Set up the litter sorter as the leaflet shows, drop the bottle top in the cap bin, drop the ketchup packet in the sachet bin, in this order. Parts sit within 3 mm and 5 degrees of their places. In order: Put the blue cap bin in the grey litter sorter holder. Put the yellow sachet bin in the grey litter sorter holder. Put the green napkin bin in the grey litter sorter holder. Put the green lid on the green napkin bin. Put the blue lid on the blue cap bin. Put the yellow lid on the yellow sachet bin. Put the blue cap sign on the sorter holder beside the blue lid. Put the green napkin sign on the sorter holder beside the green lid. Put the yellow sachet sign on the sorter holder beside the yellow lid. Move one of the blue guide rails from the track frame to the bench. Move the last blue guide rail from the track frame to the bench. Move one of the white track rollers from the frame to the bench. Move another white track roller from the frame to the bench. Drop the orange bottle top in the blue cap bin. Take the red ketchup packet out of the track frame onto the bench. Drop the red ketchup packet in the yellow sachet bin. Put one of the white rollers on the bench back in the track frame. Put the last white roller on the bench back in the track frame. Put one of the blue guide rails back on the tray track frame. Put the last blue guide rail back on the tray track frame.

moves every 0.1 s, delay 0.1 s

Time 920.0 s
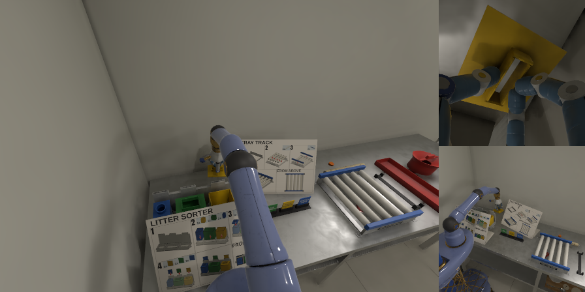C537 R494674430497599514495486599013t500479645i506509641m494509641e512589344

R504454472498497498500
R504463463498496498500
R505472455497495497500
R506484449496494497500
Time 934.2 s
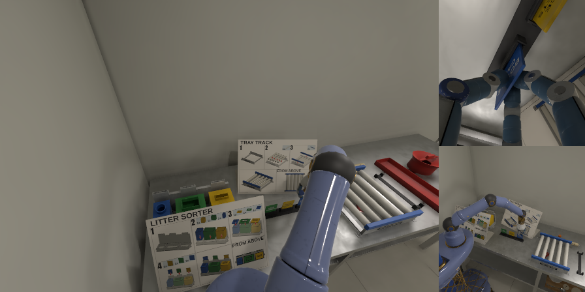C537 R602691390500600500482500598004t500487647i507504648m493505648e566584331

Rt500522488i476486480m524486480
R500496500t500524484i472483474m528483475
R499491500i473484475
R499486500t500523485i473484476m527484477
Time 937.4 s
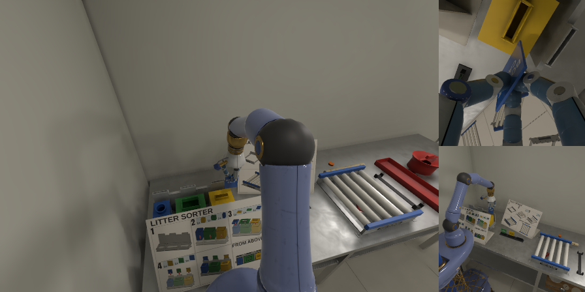C537 R504648385495600500481499598000t500491646i505504646m495504645e521551313

R445494499499500502500
R445495499
R446495499
R446495498500500501500
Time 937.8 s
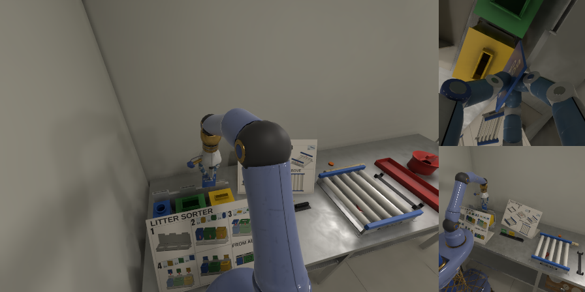C537 R479645384494600499481500598000t500491646i505504646m495504645e513553315

R447495498500500502500
R447496498
R447498498
R447501497500500502500
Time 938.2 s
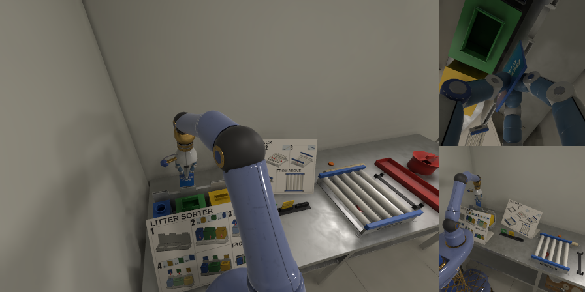C537 R456644384492600498481500598000t500491646i505504646m495504645e502559319

R448503498
R452505499
R459508499
R472510498
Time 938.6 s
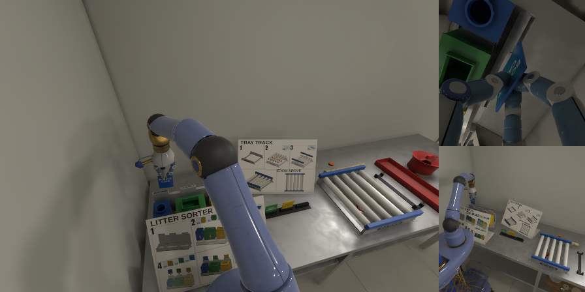C537 R434646383491600498481501598000t500491646i505504646m495504645e491568322

R486511498
R494507499501500502500
R497504500
hold
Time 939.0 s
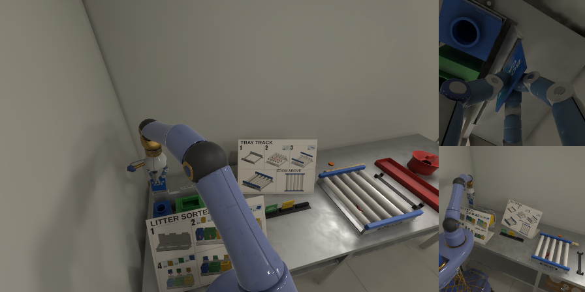C537 R431649383490599499481499598000t500491646i505504646m495504645e489570323

hold
hold
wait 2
R501501500
R501503500499500500500
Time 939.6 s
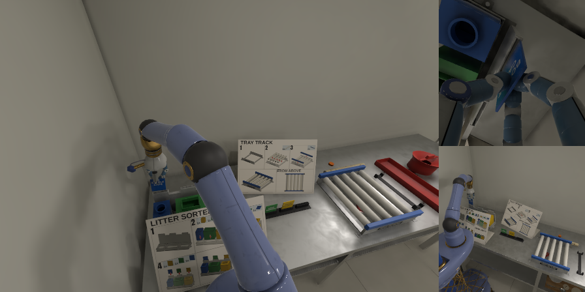C537 R431650383490599499481499598000t500491646i505504646m495504645e489570323

R501505500
R500505501499500500500
R500504501
R501504500
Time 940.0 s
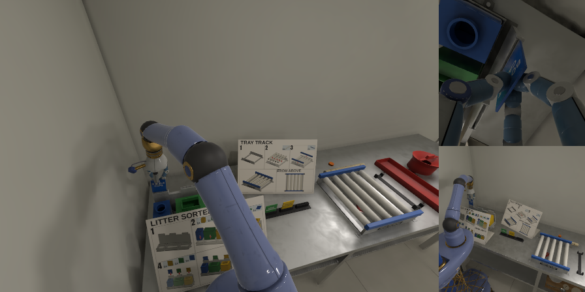C537 R431652383490599497481501598000t500491646i505504646m495504645e489571324

R501503500
R502502500
R503501501500500499500
R501500501501500497500
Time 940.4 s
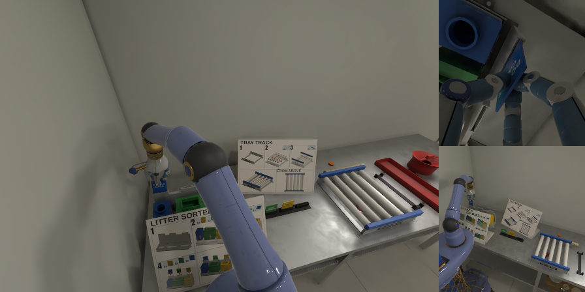C537 R432653383490599497481501598000t500491646i505504646m495504645e489571324

R498501500501500495500
R496502498502500493500
R495502499502500493500
R496502499
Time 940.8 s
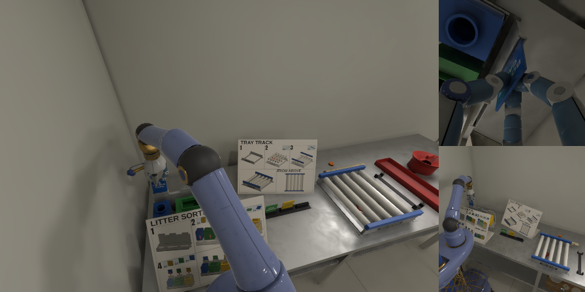C537 R430654383500600499481500598000t500491646i505504646m495504645e484574324

R499505499
R500505500
R500505500
R500506500
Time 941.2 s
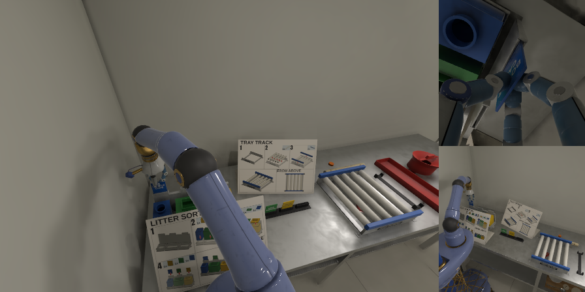C537 R430656383500600499481501598000t500491646i505504646m495504645e483575324

R500506500
R500505500
R500505499
R501503499
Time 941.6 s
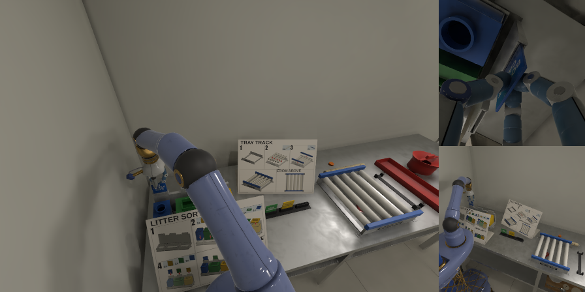C537 R430658383500600500481500598000t500491646i505504646m495504645e483576324

R500500500t500522486
hold
hold
hold
hold
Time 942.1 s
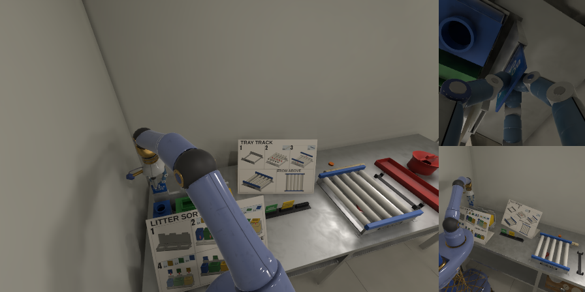C537 R430658383500600500481500598000t500491646i505504646m495504645e483576324

R501500500
Rt500515491i481489486m518488486
Rt500504498i495497497m505497497
Rt500499500i501500500m499500500
Rt500499500i501501500m499501500
Rt500499500i501501500m499501500
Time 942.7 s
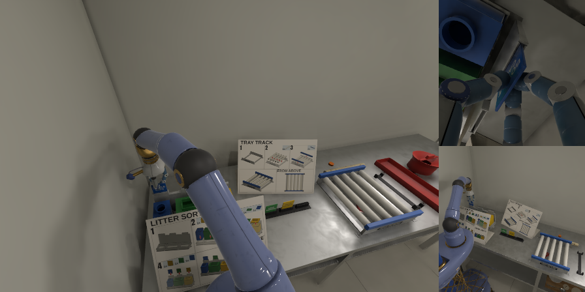C537 R430658383500600500481500598003t500489646i507505646m493506646e483576324

Rt500498499i501501499m498501499
Rt500493500i507503500m493503500
Rt500489500i509504500m491504500
Rt500493501m492503501
Rt500498501i505503501
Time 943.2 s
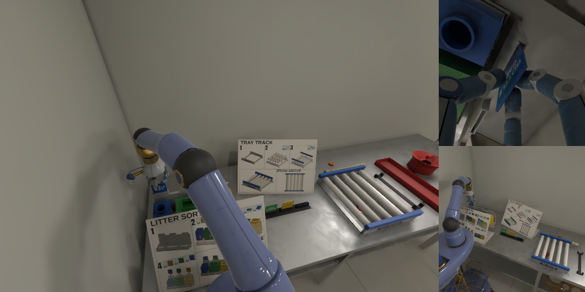C537 R430658383500600500481500598018t500480646i513508646m487509646e483576324

R500499500t500501500
R500496499i502501500
R500491499i501500500
R501484500m499500500
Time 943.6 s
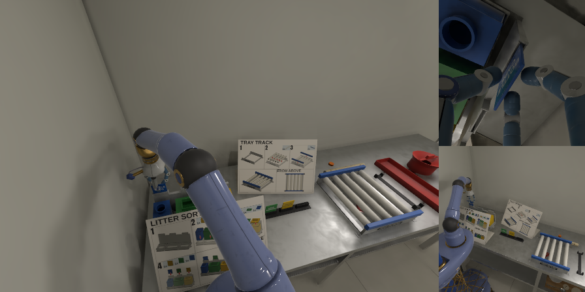C537 R430657382500600499481500598023t500480646i517510647m484510646e483575324

R505479501
R518479501
R532483502t500497500i503502500m497502500
R544486504500499499500
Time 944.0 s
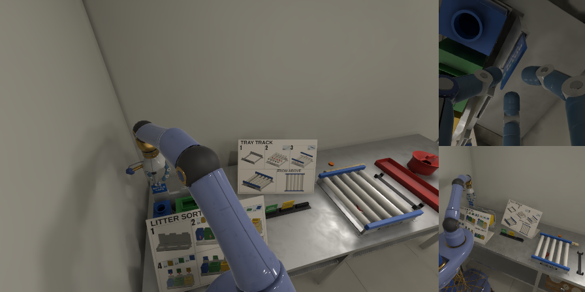C537 R435649383500600500481500598023t500480646i517510647m483510646e489568322

R550488504
R553490505
R555493506
R554495506
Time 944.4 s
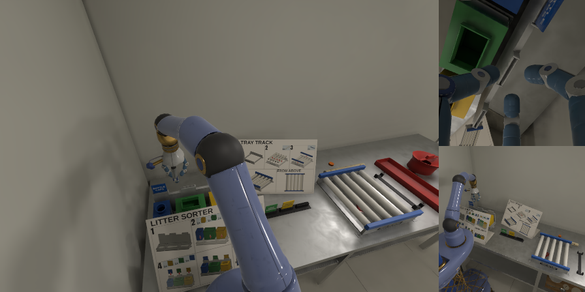C537 R457644385500600500480500598030t500477646i520512647m480511646e501559318

R553495505500499500500
R553496504
R554496503
R554496505499499499500
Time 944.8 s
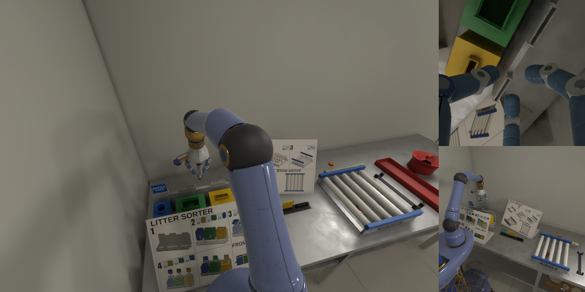C537 R481642387499600501479499598030t500477646i520512647m480511646e512553315

R554496506
R554497506
R553497505
R553498505
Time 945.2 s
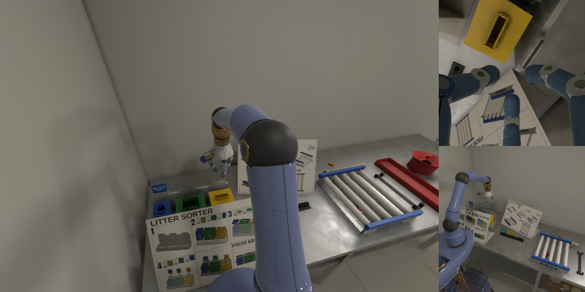C537 R507641389500600500478500598030t500477646i520512647m480511646e520551314

R554498505500499499500
R555500505
R555502504
R553503504
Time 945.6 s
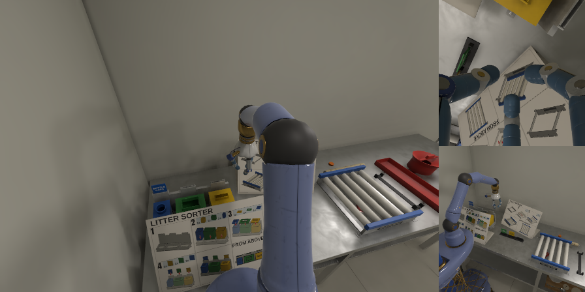C537 R531641391500600500477500597030t500477646i520512647m480511646e528552314

R551503504
R546505504500499500500
R537509503
R524519498
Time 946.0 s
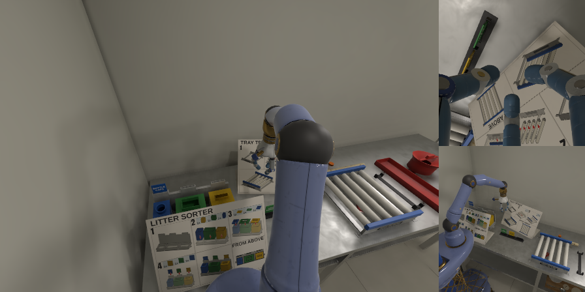C537 R549643392500600499477500597030t500477646i520512647m480511646e536554318

R513529492501500499500
R506539485
R504545481
R504548480
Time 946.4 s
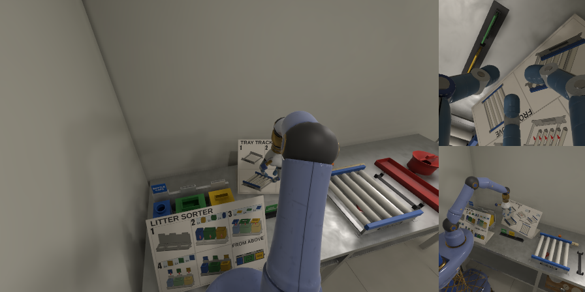C537 R555657388500600500476500597030t500477646i520512647m480511646e538556319

R504547481
R504541483
R504532486
R503522489
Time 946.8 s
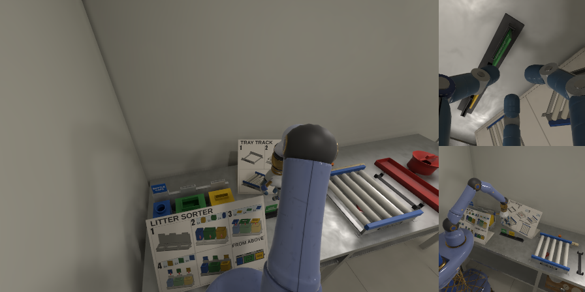C537 R557676380500600500476500597030t500477646i520512647m480511646e541559323

R502514493
R501508496
R500504498
R500501499
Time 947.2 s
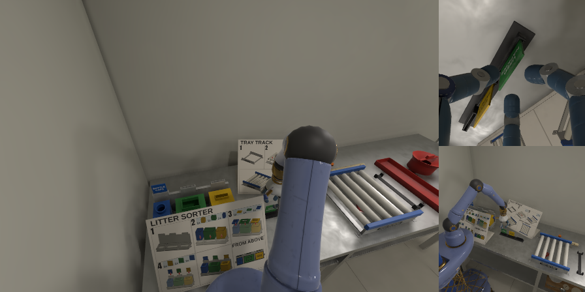C537 R557682378500600500476500597030t500477646i520512647m480511646e541561324

hold
hold
R501505502
R502512503
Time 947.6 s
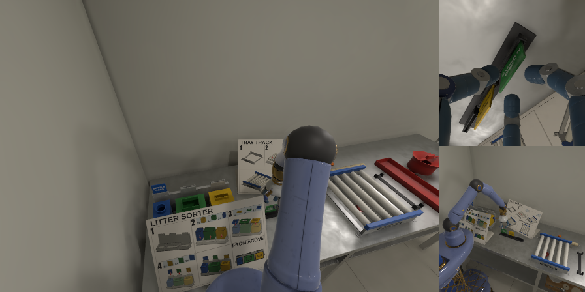C537 R558683378500600500476500597030t500477646i520512647m480511646e542561324

R501514503
R499513501
R499510499
R500508499t500502500i498498500m502499500
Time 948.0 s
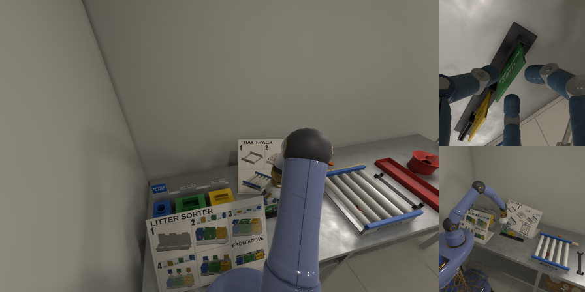C537 R558689378500600500476500597030t500477646i520512647m480511646e542565327

R500506500t500505500i496497500m504498500
R500504500
Rt500504500i495498500m504498500
Rt500504500i495498500m504498500
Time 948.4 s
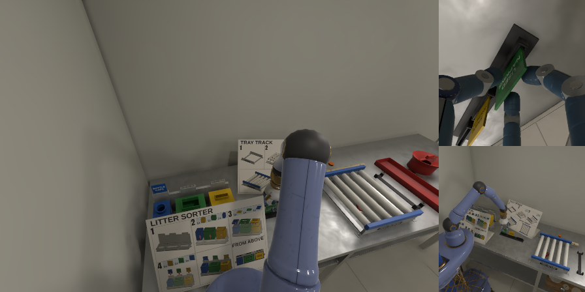C537 R558691378500600500476500597021t500482646i516509647m484510646e543566328

Rt500502500i497498499m503498499
Rt500510495i488493493m512493493
Rt500504500i496498500m503498500
hold
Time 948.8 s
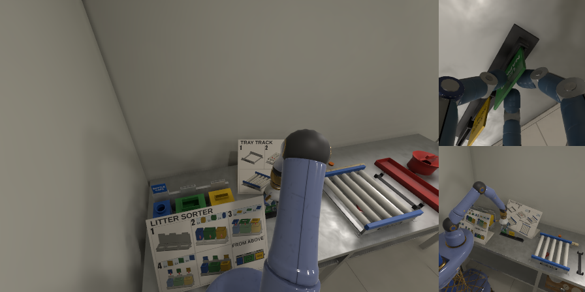C537 R558691378500600500476500597004t500489644i508505644m492505643e543566328

Rt500495502i501500503m494503503
Ri498498501
Ri496497500
Ri496497500
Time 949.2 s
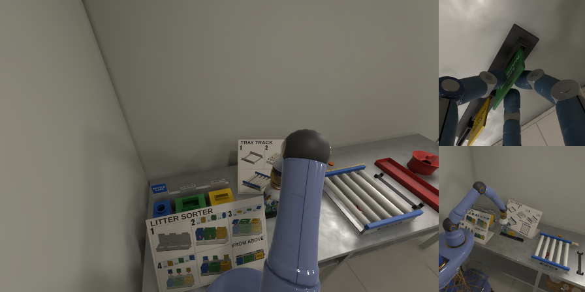C537 R558691378500600500476500597011t500484646i508505647m486508646e543566328

Ri495497499
Rt500509496i489493492m511493494
R501499499t500518491i479487483m522487486
R501496499t500523486i474484475m528484479
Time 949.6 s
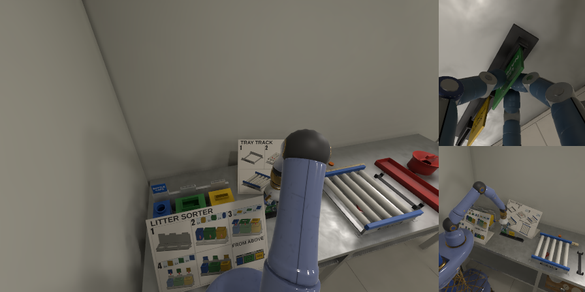C537 R558691378500600500476500597001t500489644i502503645m491504644e543565328

R500492499t500519488i476485478m524487482
R500487499
R501485500
R501484500
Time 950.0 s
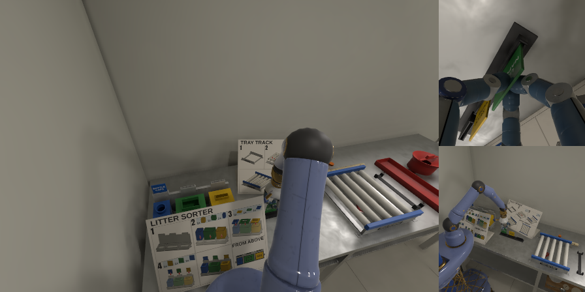C537 R558686378500600501476500597000t500490644i502503644m492503643e542563326

R500485500
R500491500
R500497500t500518489
hold
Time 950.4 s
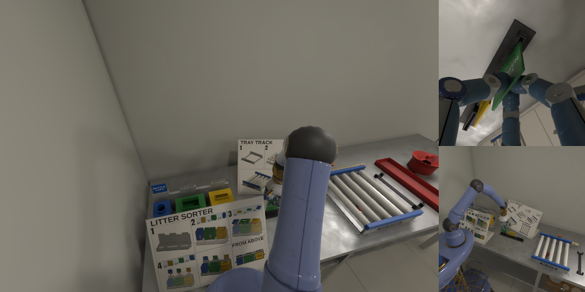C537 R558682378500600500476500597000t500490644i502503644m492503643e542561324

hold
R498487505
R497475510
R497471512
R498472512
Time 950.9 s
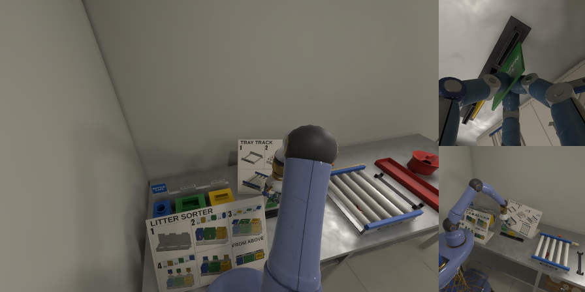C537 R557675381501600500476500597000t500490644i502503644m492503643e540558321

R498472512
R497472512
R497471512
R498471513
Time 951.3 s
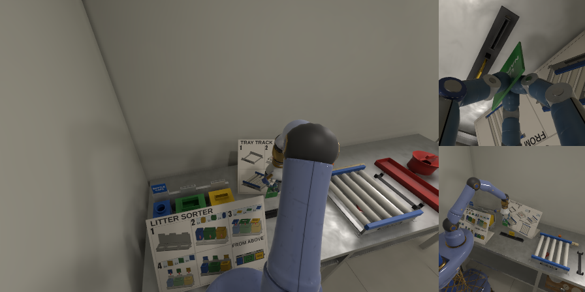C537 R556662386501600500476500597000t500490644i502503644m492503643e538556319

R498472513
R497472512
R497472511
R495473510
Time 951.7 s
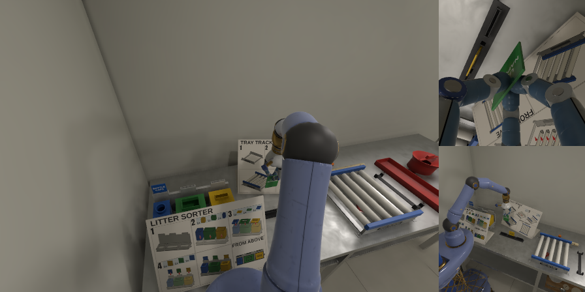C537 R555650391501600500477500597000t500490644i502503644m492503643e537555318

R484477506
R471482502
R459488499500499499500
R451493498500499498500
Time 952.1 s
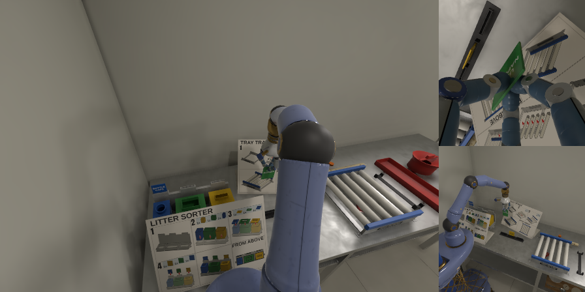C537 R546640394501600500476500597000t500490644i502503644m492503643e532553316

R449496497500500498500
R449498497500500498500
R449499497
R448501497500500499500
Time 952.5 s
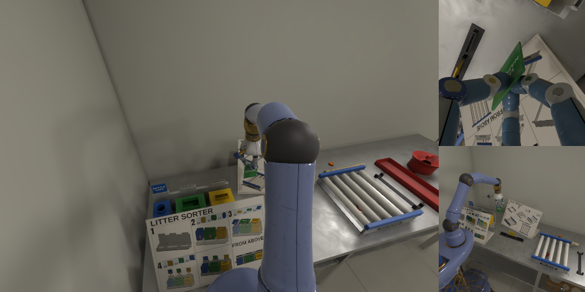C537 R521639392504600501476500597000t500490644i502503644m492503643e523552315

R448501497501500498500
R449502497
R450502498500500499500
R450502498500500499500
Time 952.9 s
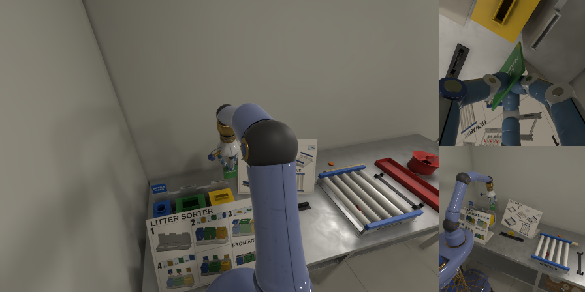C537 R501640392507600501476500597000t500490644i502503644m492503643e514553316

R449504497500500499500
R449505496501499498500
R450507497
R452509498500500499500
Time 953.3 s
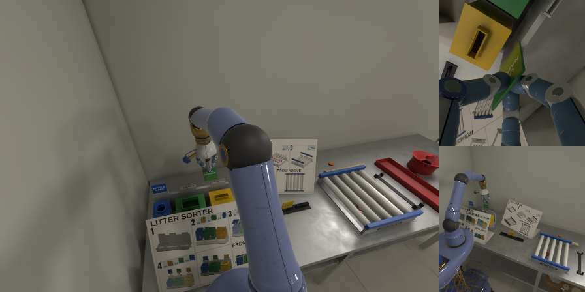C537 R479642390510600502475501597000t500490644i502503644m492503643e504558319

R457510498500500499500
R463511498501500499500
R474512498
R485512499
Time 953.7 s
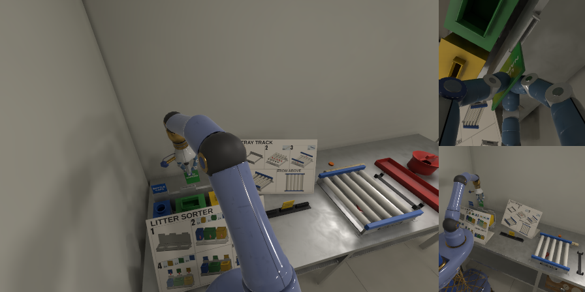C537 R461646389512599502475501597000t500490644i502503644m492503643e495565322

R493508500
R497503500
hold
hold
